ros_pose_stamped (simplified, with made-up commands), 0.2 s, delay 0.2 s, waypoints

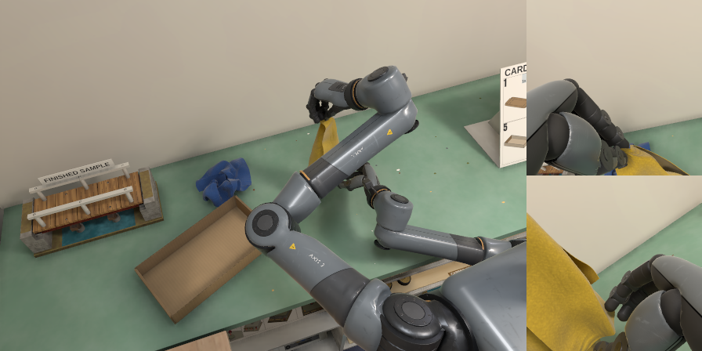R 585 32 92, 70 54 -47, 61 -79 0, 34, tips 17 22 123, 26 72 125, 6 72 125, -15 72 121. L 609 81 330, 23 11 -97, -88 -41 -25, 0, tips 16 -40 124, 24 -52 125, 6 -48 125, -13 -47 121. Camera -50 464 1027, 60 -19 -77, -38 -92 -7
right_pose: {position: {x: 0.5851, y: 0.0321, z: 0.0920}, orientation: {x: -0.812, y: -0.278, z: -0.486, w: 0.167}}
right_gripper: {position: 0.0335}
right_thumb: {thumb_x: 0.0169, thumb_y: 0.0217, thumb_z: 0.1231}
right_index: {index_x: 0.0258, index_y: 0.0718, index_z: 0.1246}
right_middle: {middle_x: 0.0056, middle_y: 0.0718, middle_z: 0.1246}
right_ring: {ring_x: -0.0149, ring_y: 0.0724, ring_z: 0.1209}
left_pose: {position: {x: 0.6090, y: 0.0812, z: 0.3296}, orientation: {x: -0.836, y: 0.534, z: -0.067, w: 0.110}}
left_gripper: {position: 0.0000}
left_thumb: {thumb_x: 0.0156, thumb_y: -0.0403, thumb_z: 0.1241}
left_index: {index_x: 0.0239, index_y: -0.0522, index_z: 0.1255}
left_middle: {middle_x: 0.0056, middle_y: -0.0476, middle_z: 0.1246}
left_ring: {ring_x: -0.0126, ring_y: -0.0474, ring_z: 0.1206}

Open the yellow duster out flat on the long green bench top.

right_pose: {position: {x: 0.5935, y: 0.0378, z: 0.0950}, orientation: {x: -0.812, y: -0.278, z: -0.486, w: 0.167}}
right_gripper: {position: 0.0340}
right_thumb: {thumb_x: 0.0169, thumb_y: 0.0207, thumb_z: 0.1234}
right_index: {index_x: 0.0258, index_y: 0.0725, index_z: 0.1249}
right_middle: {middle_x: 0.0056, middle_y: 0.0719, middle_z: 0.1246}
right_ring: {ring_x: -0.0153, ring_y: 0.0723, ring_z: 0.1209}
left_pose: {position: {x: 0.6093, y: 0.0810, z: 0.3298}, orientation: {x: -0.836, y: 0.534, z: -0.067, w: 0.109}}
left_thumb: {thumb_x: 0.0187, thumb_y: -0.0584, thumb_z: 0.1170}
left_index: {index_x: 0.0230, index_y: -0.0397, index_z: 0.1206}
left_middle: {middle_x: 0.0056, middle_y: -0.0436, middle_z: 0.1226}
left_ring: {ring_x: -0.0121, ring_y: -0.0473, ring_z: 0.1205}
